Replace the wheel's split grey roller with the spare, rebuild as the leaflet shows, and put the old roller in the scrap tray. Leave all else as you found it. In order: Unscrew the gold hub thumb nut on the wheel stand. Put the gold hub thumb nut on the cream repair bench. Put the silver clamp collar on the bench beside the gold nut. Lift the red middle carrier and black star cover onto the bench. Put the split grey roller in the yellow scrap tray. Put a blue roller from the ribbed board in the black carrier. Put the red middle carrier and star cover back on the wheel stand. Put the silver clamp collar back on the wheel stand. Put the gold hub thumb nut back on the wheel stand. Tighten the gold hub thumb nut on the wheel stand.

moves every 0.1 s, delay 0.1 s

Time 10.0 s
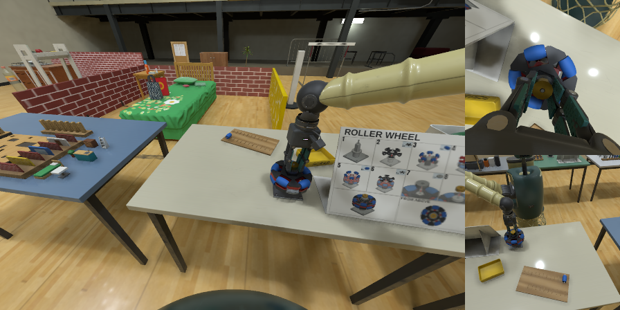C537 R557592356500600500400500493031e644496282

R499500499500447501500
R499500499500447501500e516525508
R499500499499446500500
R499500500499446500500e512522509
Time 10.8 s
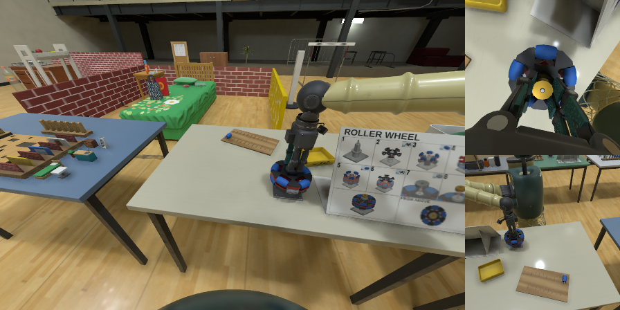C537 R557591356500600500509500400031e656515290

R499500499499447500500
R499500500499447500500
R499500500499447500500e505516507
R499500500499447500500
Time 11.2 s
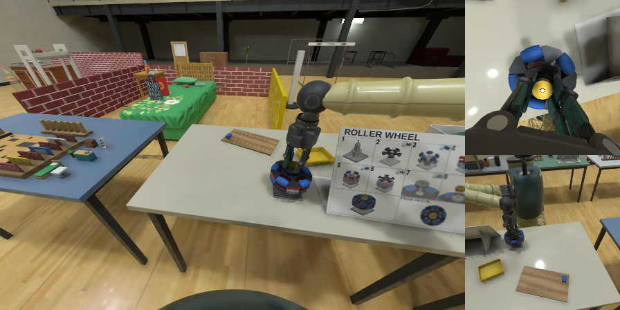C537 R557591356500600500578500437031e658521292

R499500499500447500500
R499500499500447500500e504514506
R499500499500446500500
R499500499500450500500
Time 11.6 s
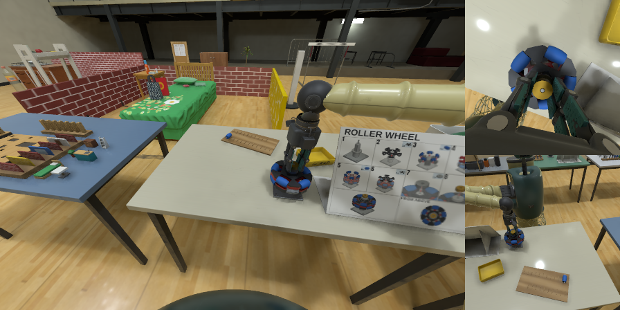C537 R557591356500600500599500512031e661528295

R499500499500469500500
R499500499500489500500
hold
hold
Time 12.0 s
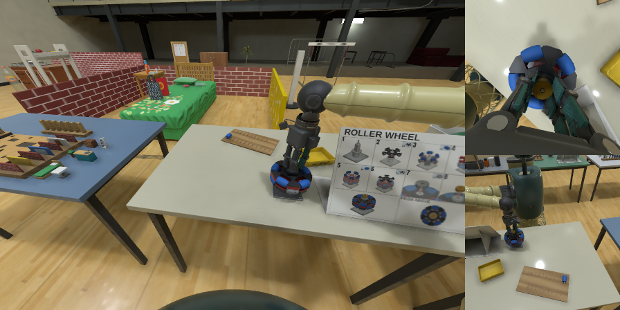C537 R557591356500600500588500548031e661530295

R499500500500500500500
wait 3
R499500500500522500514
R499501500500544500511
R499500500500552500500e496489497
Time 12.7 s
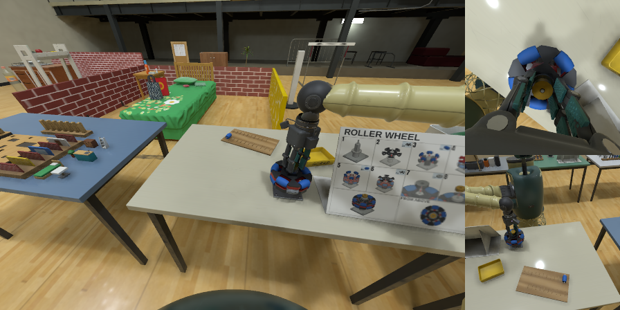C537 R557592356500600500596500528045e661529295

R499499500500552500500
R500500500500553500500
R499499499500552500500e495487495
R499499499500552500500
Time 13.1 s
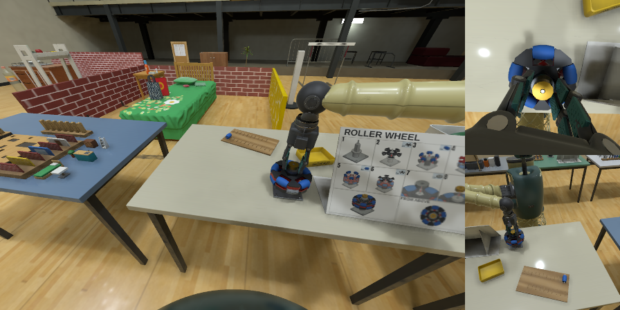C537 R557592356500600500588500452042e659524293

R500500500500552500500e495487495
R500499500500552500500
R499499500500552500500e494485494
R499499500500553500500
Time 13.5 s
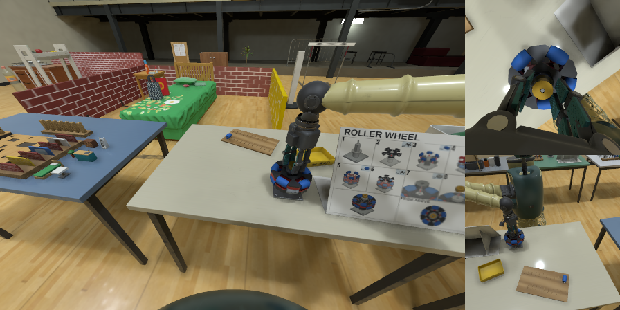C537 R557592356500600500528500404042e657518291

R500500500500554500500e492482493
R500499499500555500500
R499499499500555500500e489480493
R499499500500555500500
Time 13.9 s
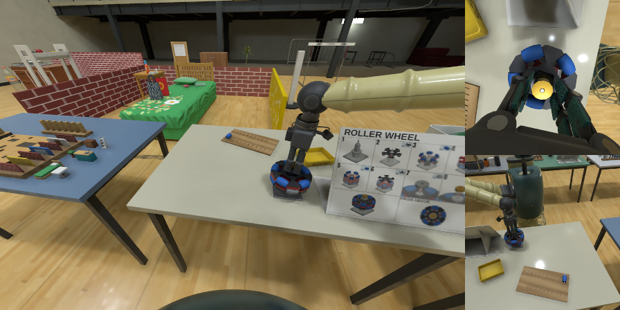C537 R557592356500600500450500414042e653510288

R500500501500555500500e486479492
R500499500500554500500
R500499499500554500500e482476491
R499499499500555499500
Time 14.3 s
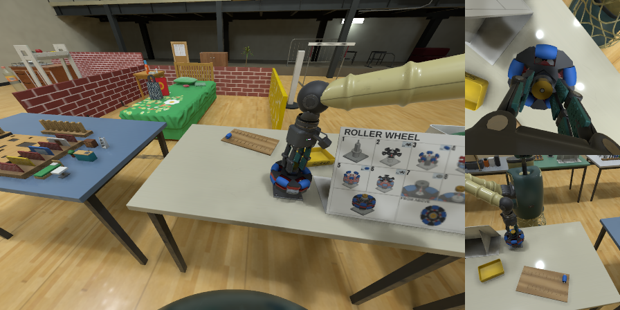C537 R557591356500600500403500478042e648500284

R499500500500555500500e477473490
R499500500500555500500e477474489
R501500500500555500500
R500499500500554500500e468469488
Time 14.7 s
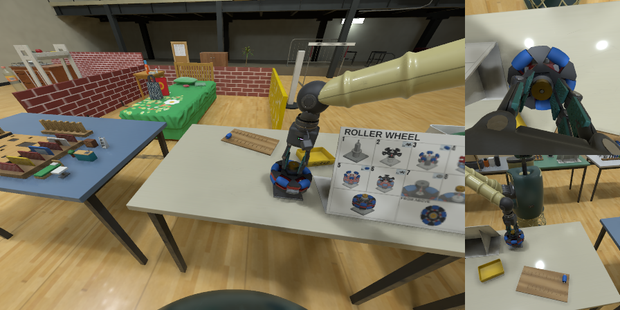C537 R557592356500600500418500557042e638488279

R499499500500554500500e466470489
R500500500500554500500e462470489
R500500500500555500500e457470489
R499499500500555500500e453471488
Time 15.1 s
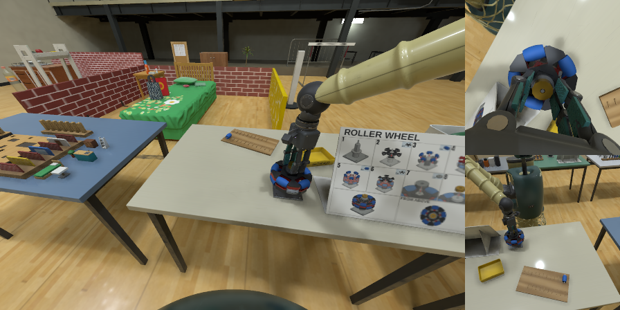C537 R557592356500600500485500599042e623475274

R499499500500555500500e449473489
R499499500500542499500
R500499500500520499500e481491496
R500499500500493500482
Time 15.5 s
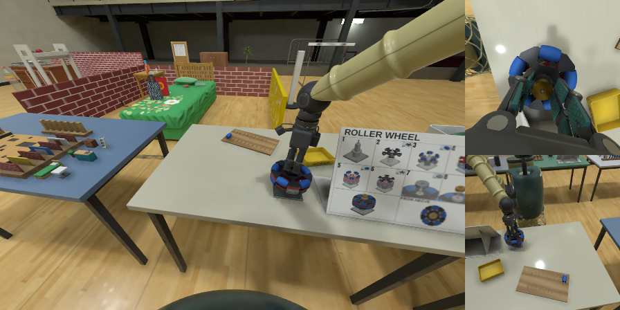C537 R557591356500600500551500586042e603464270

R501500500500466501500e535516506
R500500500500450500500e548525509
R499500500500445500500
R499501500500444500500e548531512
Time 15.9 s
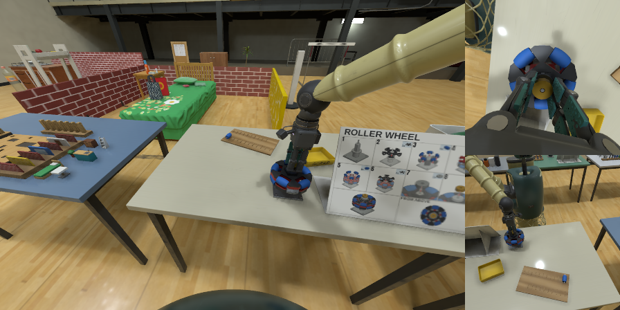C537 R557591356500600500502500600031e614469272

R499501499500444501491
R499501499500445501500e542534513
R499501499500445501500
R499501500499444501500e534534513
